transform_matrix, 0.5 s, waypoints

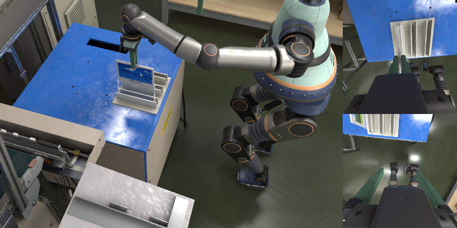R 403 81 413, 0 0 -100, 0 -100 0, 80. L 601 285 235, 0 0 -100, 0 -100 0, 6. Camera 242 1138 1172, 14 -58 -81, -96 -28 4
right matrix: 1.000 -0.002 0.000 0.403 -0.002 -1.000 0.000 0.081 0.000 0.000 -1.000 0.413; gripper: 0.080
left matrix: 1.000 -0.003 0.003 0.601 -0.003 -1.000 0.001 0.285 0.003 -0.001 -1.000 0.235; gripper: 0.006

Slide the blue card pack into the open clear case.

left matrix: 1.000 -0.003 0.002 0.601 -0.003 -1.000 0.001 0.286 0.002 -0.001 -1.000 0.223; gripper: 0.000
